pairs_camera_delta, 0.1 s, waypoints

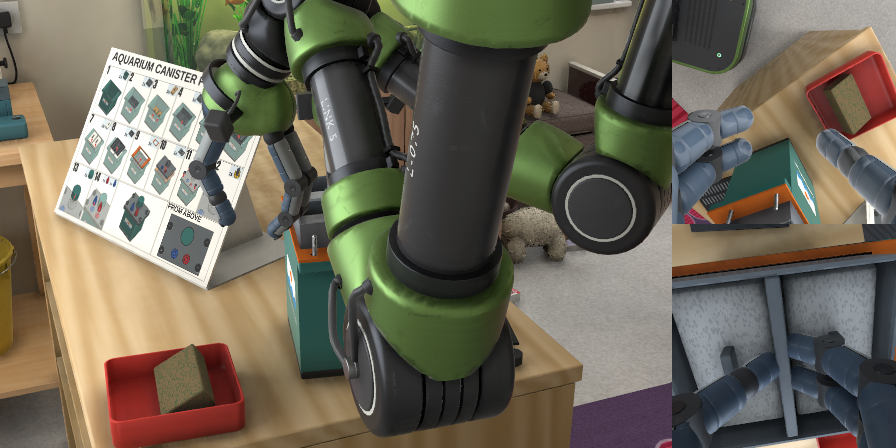R 7 -34 1222, 7 93 35, 12 34 -93, 2, tips 0 -10 144, 12 9 146, -12 9 146. L -80 -9 972, 1 92 40, -93 -14 34, 40, tips 0 30 146, 12 -28 146, -12 -28 147. Base. Camera 672, -2 -92 -40

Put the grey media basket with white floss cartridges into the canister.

R: position x=+3 y=+28 z=+16 rotation rx=-0.1 ry=+0.0 rz=+0.2 grip=-2 thumb thumb_x=+0 thumb_y=+19 thumb_z=-9 index index_x=+0 index_y=-17 index_z=-8 middle middle_x=+0 middle_y=-17 middle_z=-8 | L: position x=+0 y=+0 z=+0 rotation rx=+0.1 ry=+0.0 rz=-0.1 grip=+1 thumb thumb_x=+0 thumb_y=+0 thumb_z=+0 index index_x=+0 index_y=-1 index_z=+0 middle middle_x=+0 middle_y=+0 middle_z=-1 | base forward=+1 left=+0 turn_left=+0.0
